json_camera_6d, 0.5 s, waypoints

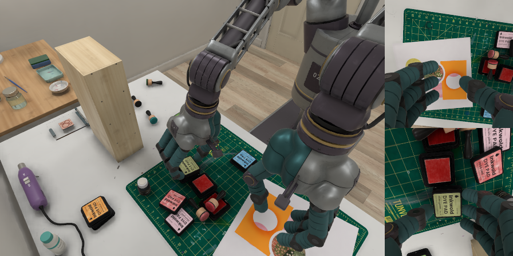R -19 108 794, -17 68 71, -85 26 -45, 61, tips 0 -48 232, 37 40 234, 0 42 234, -37 38 234. L 191 192 537, -8 76 65, -76 -47 45, 44, tips 0 38 232, 37 -35 235, 0 -35 235, -37 -35 234. Camera 707, -1 -69 -72
{"right": {"position": [-0.019, 0.108, 0.794], "rotation": [0.495, 0.684, -0.535, -0.852, 0.261, -0.453], "gripper": 0.061, "thumb": [0.000, -0.048, 0.232], "index": [0.037, 0.040, 0.234], "middle": [0.000, 0.042, 0.234], "ring": [-0.037, 0.038, 0.234]}, "left": {"position": [0.191, 0.192, 0.537], "rotation": [-0.649, 0.453, -0.611, -0.757, -0.470, 0.454], "gripper": 0.044, "thumb": [0.000, 0.038, 0.232], "index": [0.037, -0.035, 0.235], "middle": [0.000, -0.035, 0.235], "ring": [-0.037, -0.035, 0.234]}}

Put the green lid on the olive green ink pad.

{"right": {"position": [-0.019, 0.109, 0.797], "rotation": [0.483, 0.689, -0.539, -0.859, 0.254, -0.445], "gripper": 0.046, "thumb": [0.000, -0.045, 0.231], "index": [0.037, 0.038, 0.234], "middle": [0.000, 0.040, 0.234], "ring": [-0.037, 0.038, 0.234]}, "left": {"position": [0.191, 0.192, 0.537], "rotation": [-0.649, 0.453, -0.611, -0.757, -0.470, 0.454], "gripper": 0.045, "thumb": [0.000, 0.037, 0.232], "index": [0.037, -0.034, 0.235], "middle": [0.000, -0.035, 0.235], "ring": [-0.037, -0.035, 0.234]}}
